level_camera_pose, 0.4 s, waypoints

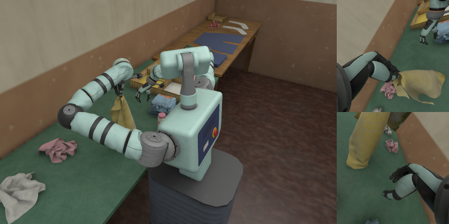R -133 830 1222, 0 100 0, -95 0 -30, 35, tips 13 16 104, 18 63 105, 4 63 105. L -224 641 998, 0 100 0, 56 0 -83, 0, tips 12 -31 105, 18 -39 104, 3 -38 105. Base. Camera 1016, 1 60 80, 100 -2 0
R467708555500600500405500470035t500500500i500500500m500500500 L444660500500600500556500417000t500500500i500500500m500500500 B500500500

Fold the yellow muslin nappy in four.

R468708553500600499404500472035i500501500 L440670492500600500556500417000t505470484i497519489m501510494
